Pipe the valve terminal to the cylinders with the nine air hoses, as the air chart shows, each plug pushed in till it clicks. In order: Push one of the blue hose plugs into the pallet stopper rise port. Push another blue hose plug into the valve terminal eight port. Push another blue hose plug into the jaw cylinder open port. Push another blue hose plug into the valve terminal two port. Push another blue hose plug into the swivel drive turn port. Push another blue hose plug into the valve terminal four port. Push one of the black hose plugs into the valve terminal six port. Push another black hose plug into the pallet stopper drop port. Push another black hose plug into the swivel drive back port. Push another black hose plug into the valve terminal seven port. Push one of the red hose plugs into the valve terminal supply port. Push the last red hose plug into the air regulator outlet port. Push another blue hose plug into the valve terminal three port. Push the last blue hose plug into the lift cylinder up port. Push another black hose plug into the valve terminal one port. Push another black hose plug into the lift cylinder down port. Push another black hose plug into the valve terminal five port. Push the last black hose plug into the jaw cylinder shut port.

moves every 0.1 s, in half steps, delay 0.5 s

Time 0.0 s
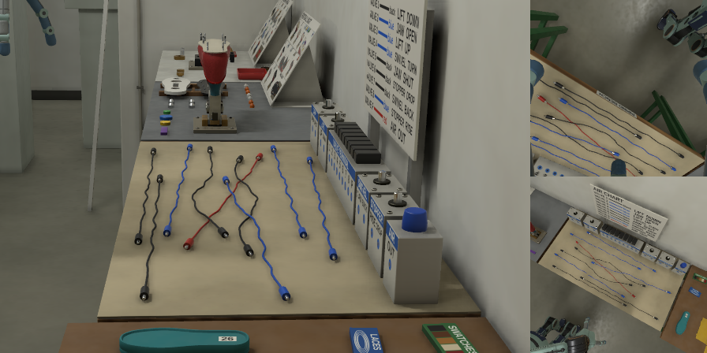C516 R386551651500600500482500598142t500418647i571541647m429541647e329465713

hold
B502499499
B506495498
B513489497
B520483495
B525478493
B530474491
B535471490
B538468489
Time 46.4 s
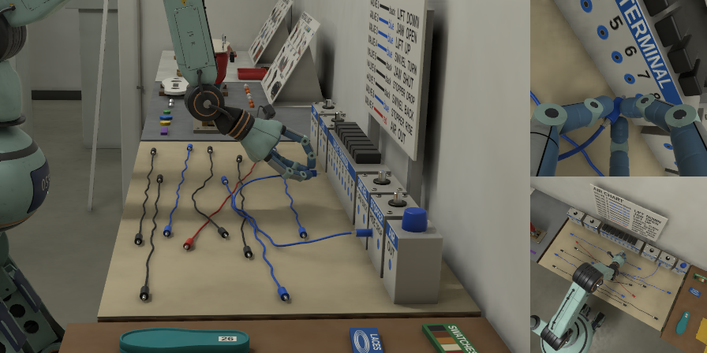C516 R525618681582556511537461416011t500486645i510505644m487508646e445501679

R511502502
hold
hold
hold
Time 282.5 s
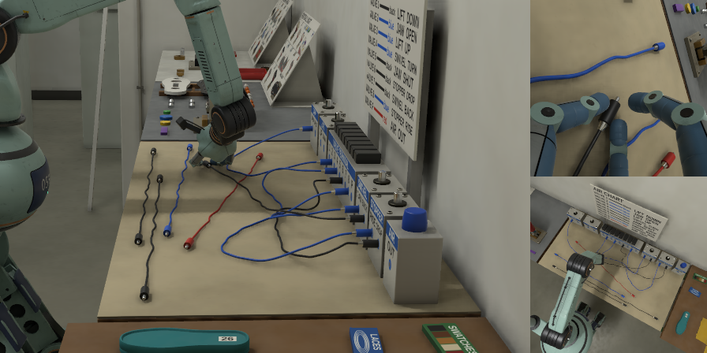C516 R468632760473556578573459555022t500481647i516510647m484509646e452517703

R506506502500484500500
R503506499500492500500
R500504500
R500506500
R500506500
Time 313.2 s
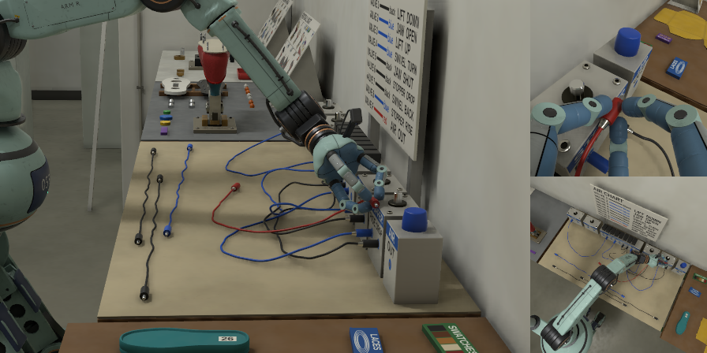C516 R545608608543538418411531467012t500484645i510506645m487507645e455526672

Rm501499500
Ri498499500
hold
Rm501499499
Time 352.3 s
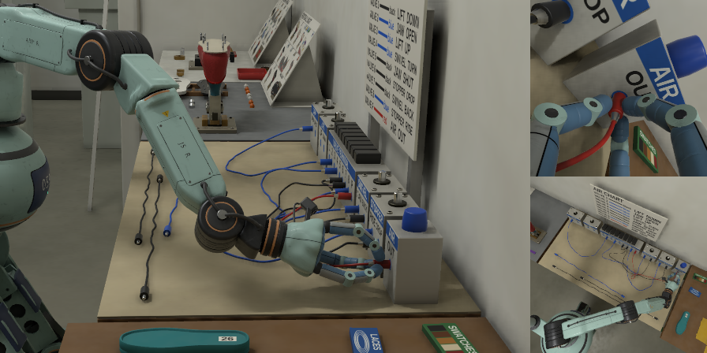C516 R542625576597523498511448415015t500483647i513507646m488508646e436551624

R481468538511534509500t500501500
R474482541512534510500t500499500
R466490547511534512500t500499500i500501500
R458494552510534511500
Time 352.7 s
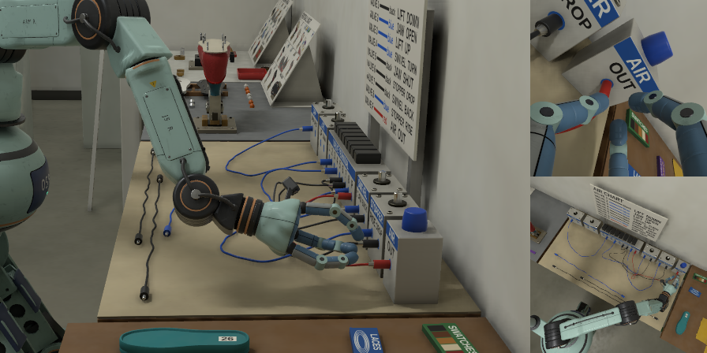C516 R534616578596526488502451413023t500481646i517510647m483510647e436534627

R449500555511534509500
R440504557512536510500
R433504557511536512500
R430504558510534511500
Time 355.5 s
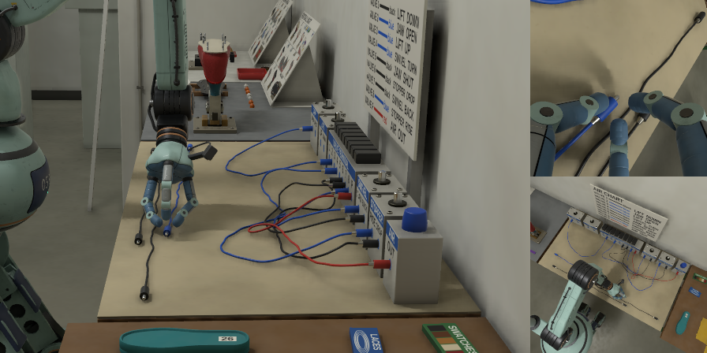C516 R456630643501572431414465463022t500481647i516510647m484510647e443499687

R505506503500502500500
R507506500
R508504498
R510500499
R512500500498500499500
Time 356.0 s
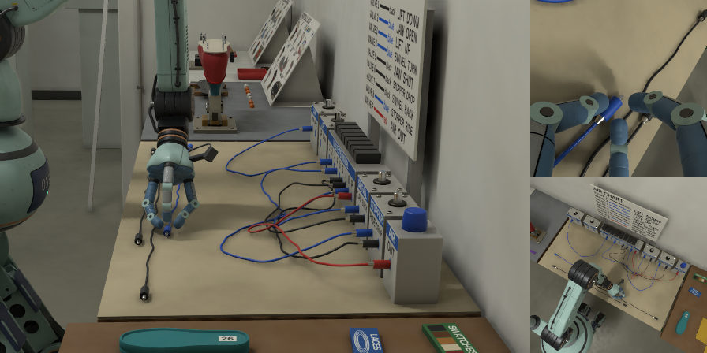C516 R457632644501572431414466463022t500481647i516510647m484510647e444500688

R512500500493500500500
R511500502488500500500
R510500504484500499500
R511500505479500499500
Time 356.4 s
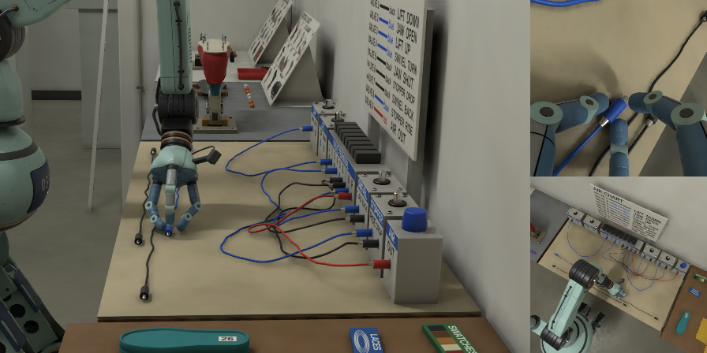C516 R458632644500572431413466464022t500481647i516510647m484510647e445501688

R510502504478500501500
R506504502481500500500m499499499
R504502500488500500500
R502500501
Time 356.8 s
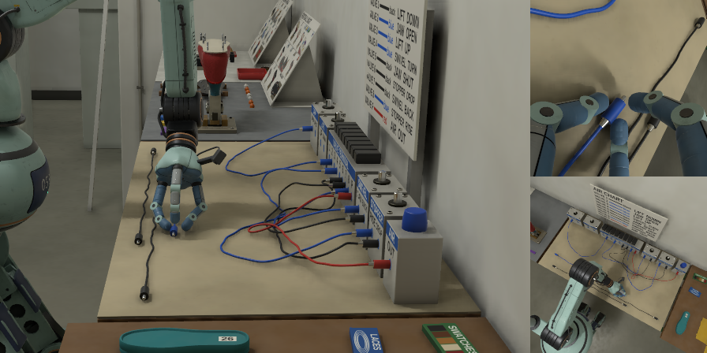C516 R461632644500567425413463467022t500481647i516510647m484510647e447505691

hold
hold
hold
hold
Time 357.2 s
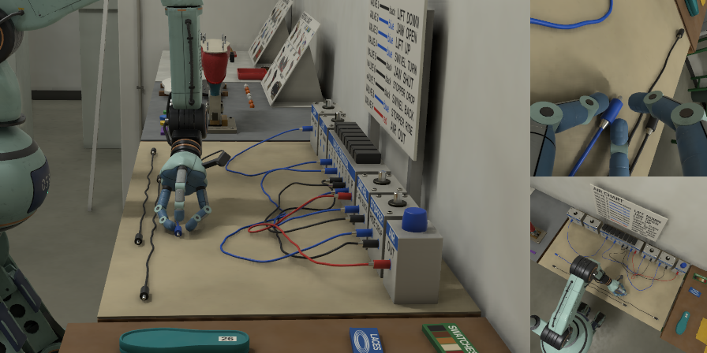C516 R463632644500556417413459472022t500481647i516510647m484509646e450511695

R500500500500498500500
R497502498500494500500
R494502498500488500500
R494502498500486500500m500501501
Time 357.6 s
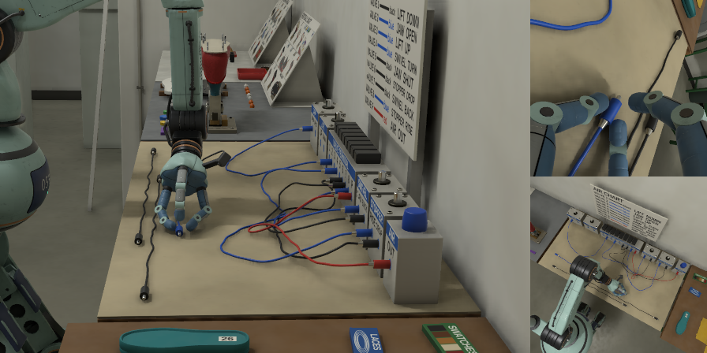C516 R463632644500556417413459472022t500481647i516510647m483509646e450511695

R497504501500490500500
R499504502500494500500
R500504500
hold
R501504498
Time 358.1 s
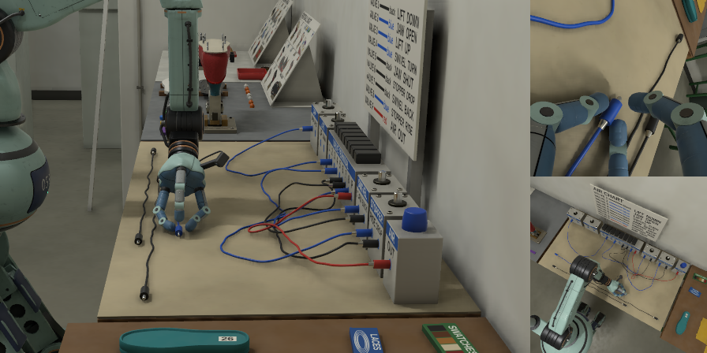C516 R462632644504556417415459468022t500481647i516510647m483509646e450511695

hold
hold
hold
R500502500t500501500i497498499m503498499
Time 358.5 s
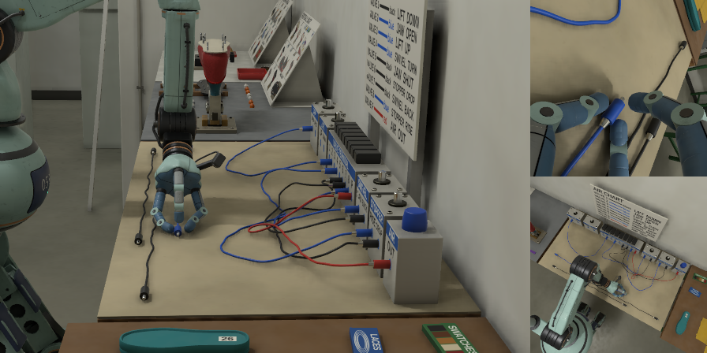C516 R462633644509556418417459463023t500481647i516510647m483510647e450512695

R499504502t500504499i494496497m506495497
Ri494496497
R498502499t500503499i495497498m505497498
Ri498499499m502498499
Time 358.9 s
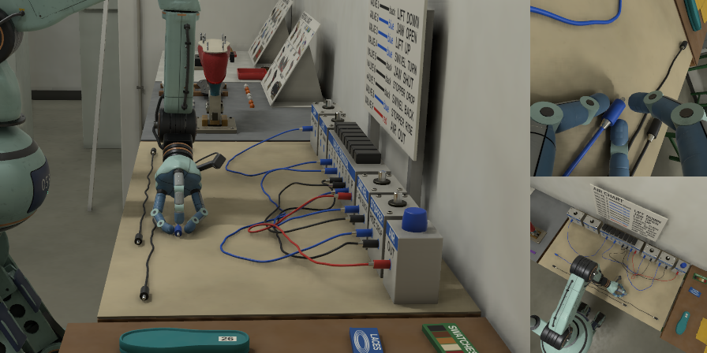C516 R462634644509556418417459463022t500481646i516510647m484510647e450512695

Rt500501500i500500501
hold
hold
R500494500t500502500i499499500
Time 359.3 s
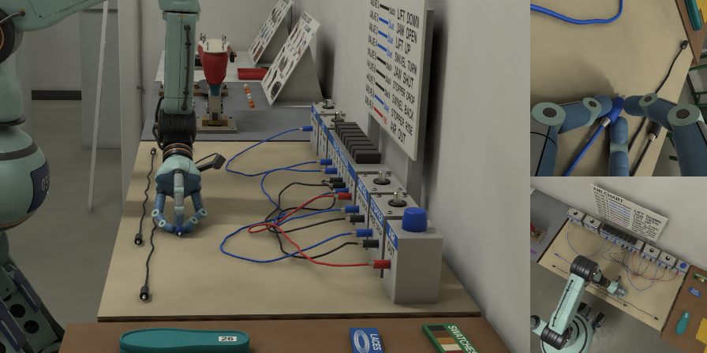C516 R462634644509556418417459463013t500484646i511506644m488508645e451512695

R501484498
R504468498
R508454498499502497500
R520442494501502491500
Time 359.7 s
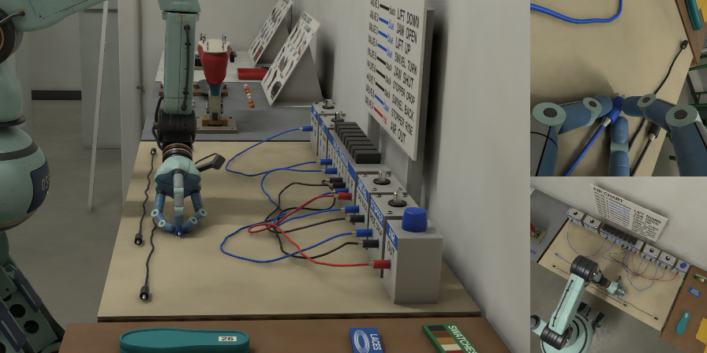C516 R462634644509556418417459463012t500484646i511506645m488508645e451512695

R536438492501500484500
R545444493500500481500
R551450494500502481500
R556454493500502481500t500503499i499500500m502497500
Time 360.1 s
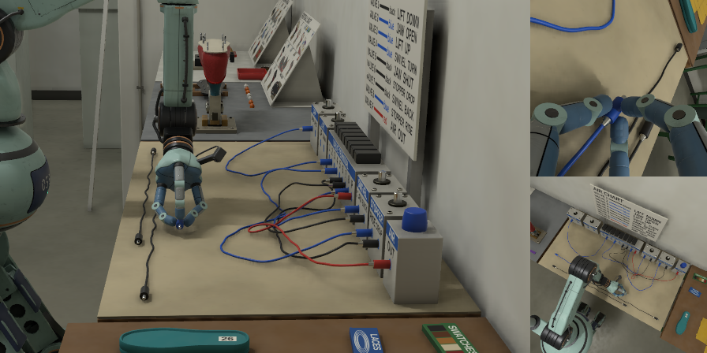C516 R462629644509556418416459463012t500484646i510506645m488508645e449509694

R559456492500502481500
R562460492500500481500
R562464492500500481500t500503499m503496499
R567468490500500481500
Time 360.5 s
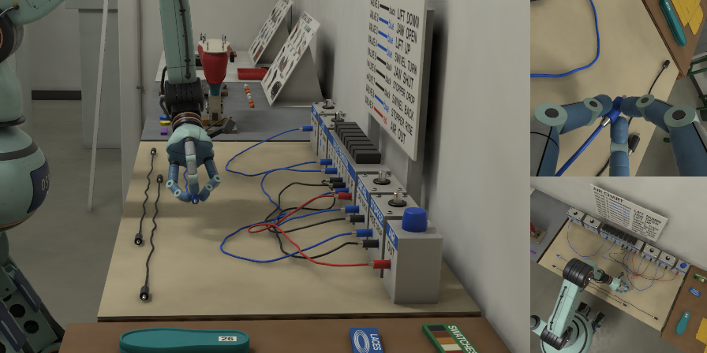C516 R472615642515555418411471464011t500484646i510505645m488508645e441496692

R573472489502500482500
R574478492501500484500
R573482496499500483500
R574488499500500481500
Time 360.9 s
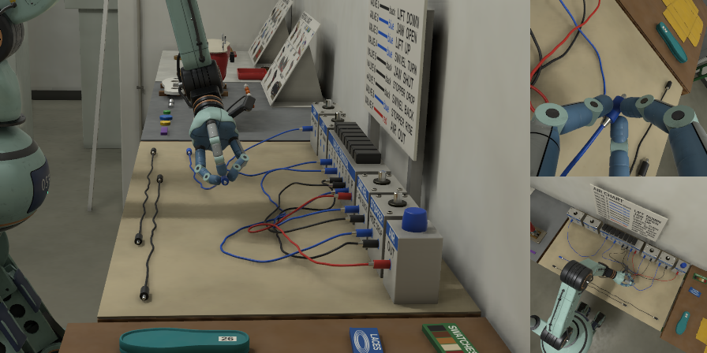C516 R486606640522553418408484465011t500485646i509505645m488508647e439493691

R577496499500500481500
R577498499500500481500i499499500m503496498
R577500499502500482500t500504498i498499499m504495497
R574504499502500482500t500505498i498498499m505495497
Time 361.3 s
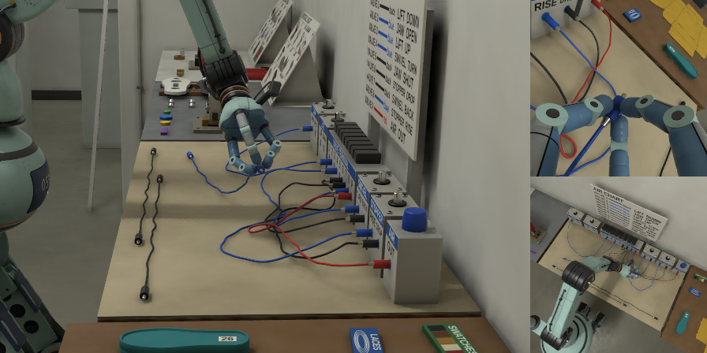C516 R502601638528550418406496466010t500485646i509505645m488508647e440495689

R570506501500500481500i498499499
R570510506500500477500
R566516511500500474500m504494497
R556526512499500478500
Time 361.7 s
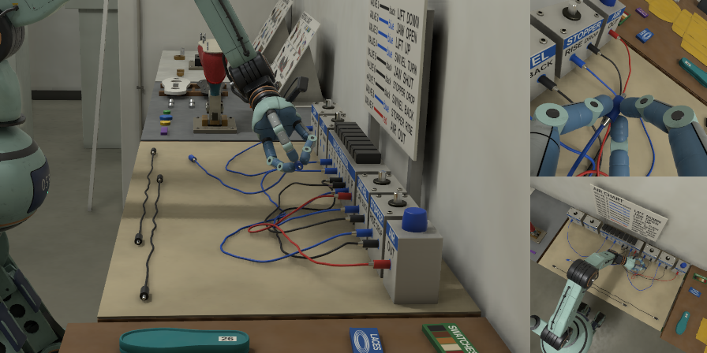C516 R517600638533546418406508467010t500485646i509505645m488508647e444500689

R543530506500498486500
R527526503501498491500
R514516500t500503498i501500500m503494498
R507508500t500503499m502495499
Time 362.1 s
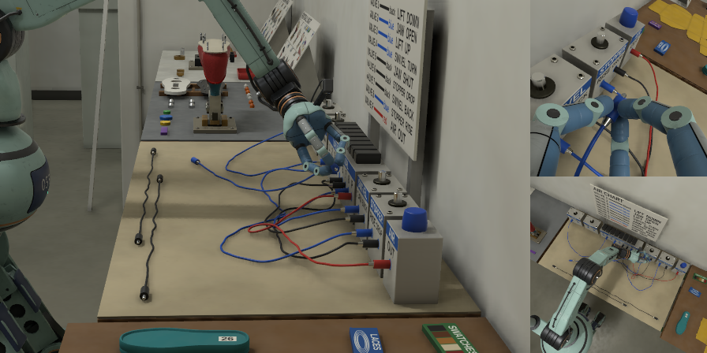C516 R535602639540540418408525468008t500486646i507504644m489508646e451512690

hold
Rm503495498
hold
hold
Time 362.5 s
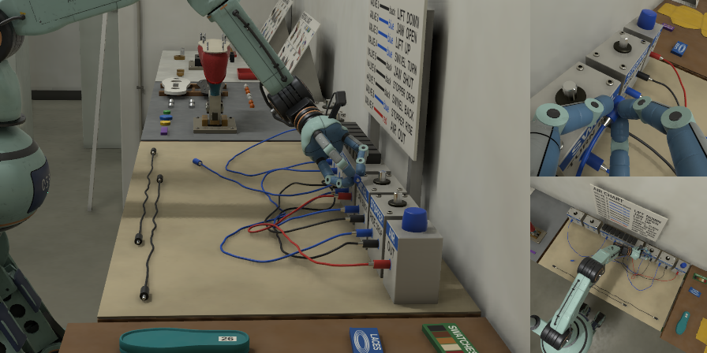C516 R541607640542538418410531468008t500486646i507504644m489508646e454520690

R502500504
R505500508
R505500510
R506500509t500503499m502496498
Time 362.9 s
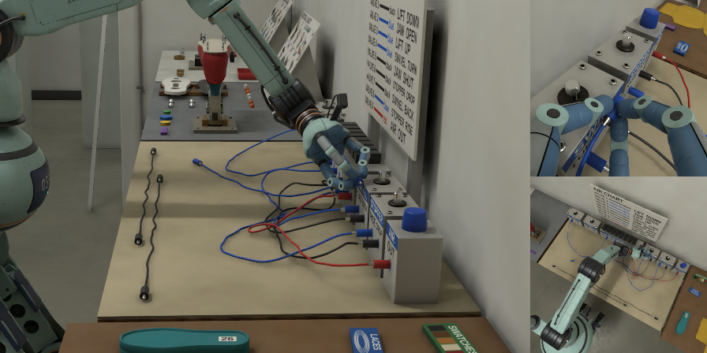C516 R542607640543538418411531468009t500485646i507504644m488508647e455521690

R506500506t500501499m501498499
R503502502t500499500m499500500
R503506502t500498500i502501500m498501500
R506508502
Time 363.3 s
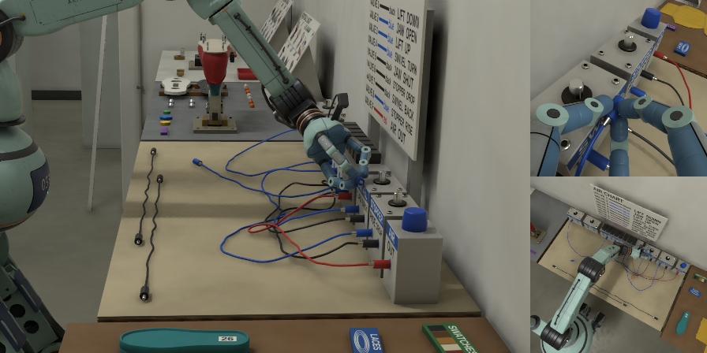C516 R542607641543538418411531468009t500485647i507504644m488508647e455522690

R506508502m499500500
R504506500
Rt500501500i499500500
hold
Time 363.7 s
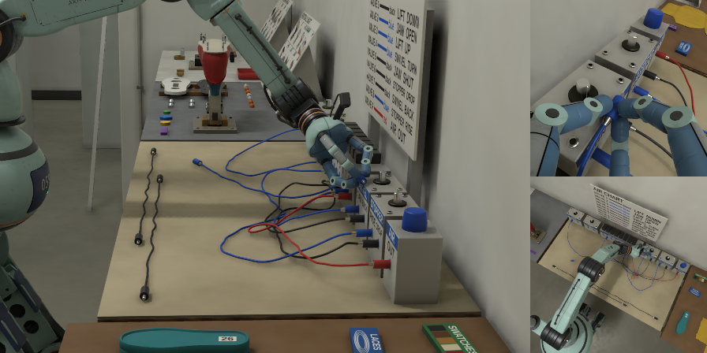C516 R543608642543538418411531468011t500484647i508504644m487509647e455523691

Rt500504500i503503502m503497500
Rt500503499i500501500m504497498
R503502499i499500500
Rt500502499i495497499m504497498
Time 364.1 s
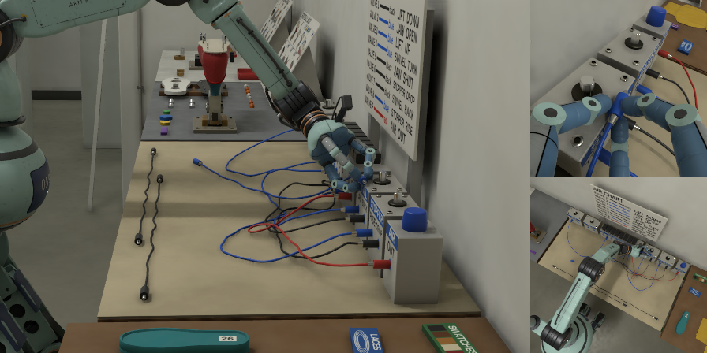C516 R544609642543538418411531468014t500483647i511505645m486509647e456524691

Rm503498499
Ri496498499
Rm502499499
Rt500503499
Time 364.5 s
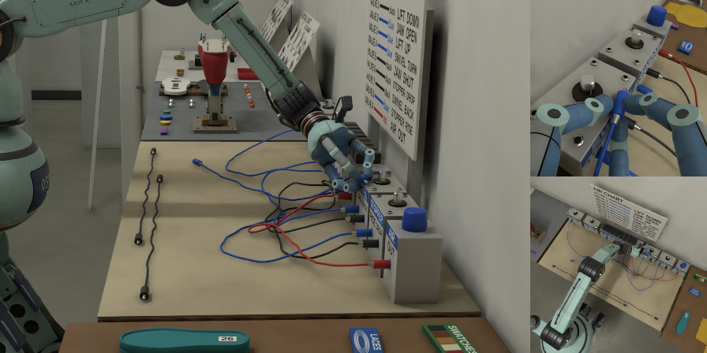C516 R544609642543538418411531468013t500485647i513507646m488507647e456525691

hold
Ri494497497m503498499
Rt500508496i488494493m509495495
Rt500514493i481490488m516491490
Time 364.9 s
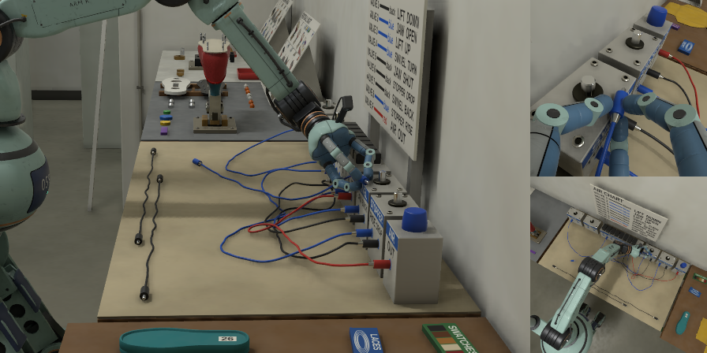C516 R545609642543538418411531468012t500485647i512506646m489507646e456525691

Rt500517491i478488485m520489487
Rm519489488
Rm518489488
hold
hold
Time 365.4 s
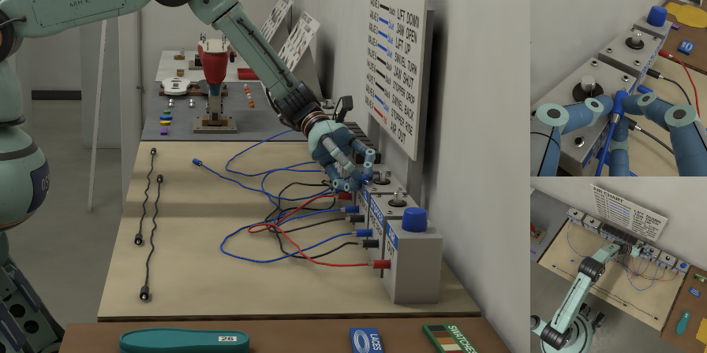C516 R545609642543538418411531468011t500486647i512506646m489507646e456525691

R498500499
hold
R500500500t501514492i480489486m516491490
Rt501511495i484491490m511493494
hold
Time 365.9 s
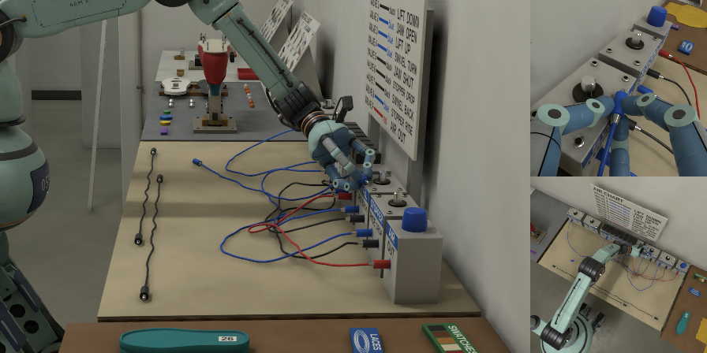C516 R545609642543538418411531468009t500487646i511505645m491507646e456525691

Rt501510495
Rt501513493i482490487m514492491
Rt501514492i481489486m516491490
Rt501514493i480489486
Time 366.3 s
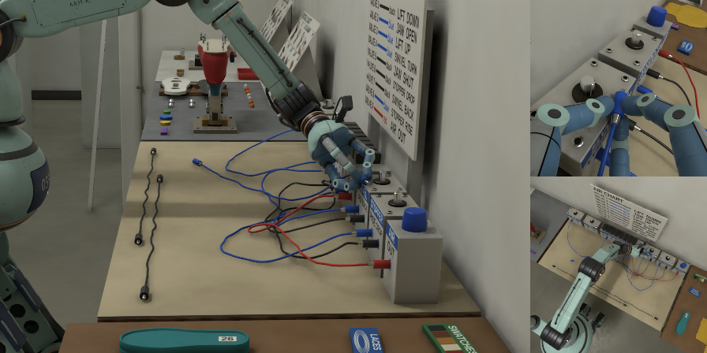C516 R545609642543538418411531468009t500487646i511505645m491507646e456525691

R500500500t501514493
R497498501t501514493
R496496500
R494494501
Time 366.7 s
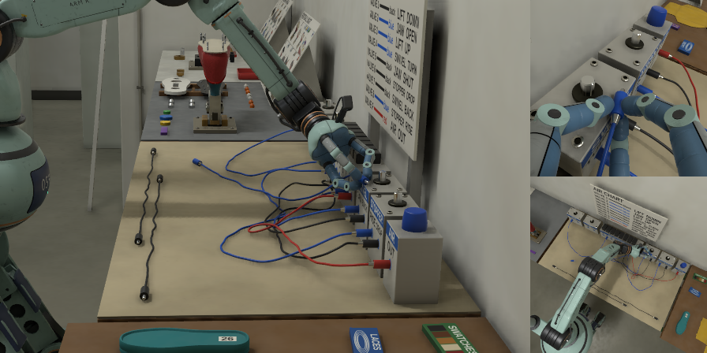C516 R545609642543538418411531468009t500486646i511505645m490507646e456525691

R491492504497498501500
R486490508496494502500
R473488513493488503500
R462486519490482505500
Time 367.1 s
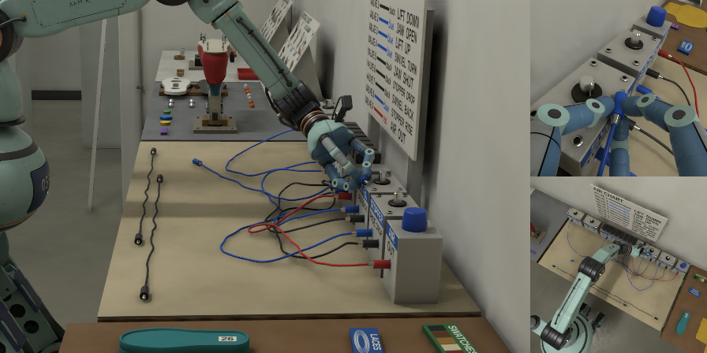C516 R544609642543538418411531468008t500487646i510506645m490507646e455524691

R458490533486478508500t501514493i480488485
R459494543483474508500
R467498545483472508500
R476502546483472508500t501516491i478486483m518490488
